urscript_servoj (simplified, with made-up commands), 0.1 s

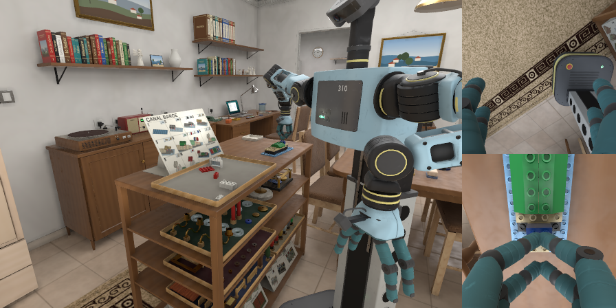R joints -12 108 -124 66 52 61 102, -123 -723 77, 0 0 -100, 53 -85 0, 0, tips 18 -3 130, 19 6 131, -19 6 129, -19 -3 129. L joints 71 101 -92 137 -103 73 -52, 282 344 69, 0 0 -100, 0 -100 0, 112, tips 19 66 131, 19 -66 131, -19 -66 131, -19 66 131. Torso joints 740. Base. Camera 663 667 421, -29 -92 -27, -95 31 -2
right: servoj([-0.2062, 1.8839, -2.1691, 1.1595, 0.9138, 1.0608, 1.7878])
right: rq_move(255)
right: set_thumb([0.018, -0.003, 0.130])
right: set_index([0.019, 0.006, 0.131])
right: set_middle([-0.019, 0.006, 0.129])
right: set_ring([-0.019, -0.003, 0.129])
left: servoj([1.2349, 1.7604, -1.6110, 2.3913, -1.7934, 1.2766, -0.9089])
left: rq_move(0)
left: set_thumb([0.019, 0.066, 0.131])
left: set_index([0.019, -0.066, 0.131])
left: set_middle([-0.019, -0.066, 0.131])
left: set_ring([-0.019, 0.066, 0.131])
set_torso([0.740])
set_base([0.000, 0.000, 0.0000])

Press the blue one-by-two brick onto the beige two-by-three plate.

right: servoj([-0.1987, 1.8627, -2.1700, 1.1472, 0.9201, 1.0491, 1.7897])
right: rq_move(254)
right: set_thumb([0.018, 0.018, 0.117])
right: set_index([0.019, -0.026, 0.107])
right: set_middle([-0.019, -0.022, 0.110])
right: set_ring([-0.019, 0.025, 0.109])
set_base([0.000, 0.000, 0.0003])
